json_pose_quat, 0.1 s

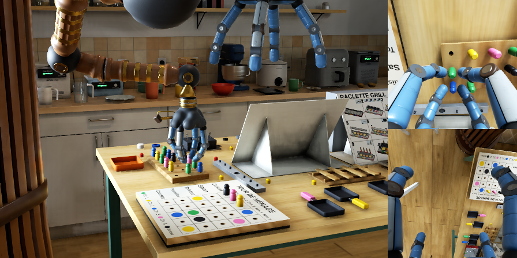R 581 92 477, 0 0 -100, 0 100 0, 195, tips 0 -110 179, 109 0 179, 0 109 179, -109 0 179. L 226 620 85, 0 0 -100, -99 11 0, 37, tips 0 28 179, 29 0 179, 0 -28 179, -28 0 179. Camera 748 -871 551, -31 92 -23, 95 32 0
{"right": {"position": [0.581, 0.092, 0.477], "rotation": [0.001, 0.000, -1.000, 0.001], "gripper": 0.195, "thumb": [0.000, -0.110, 0.179], "index": [0.109, 0.000, 0.179], "middle": [0.000, 0.109, 0.179], "ring": [-0.109, 0.000, 0.179]}, "left": {"position": [0.226, 0.620, 0.085], "rotation": [0.001, 0.666, -0.746, 0.001], "gripper": 0.037, "thumb": [0.000, 0.028, 0.179], "index": [0.029, 0.000, 0.179], "middle": [0.000, -0.028, 0.179], "ring": [-0.028, 0.000, 0.179]}}

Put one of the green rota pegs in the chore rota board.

{"right": {"position": [0.580, 0.092, 0.477], "rotation": [0.001, 0.001, -1.000, 0.001]}, "left": {"position": [0.226, 0.620, 0.072], "rotation": [0.001, 0.667, -0.745, 0.000], "ring": [-0.029, 0.000, 0.179]}}
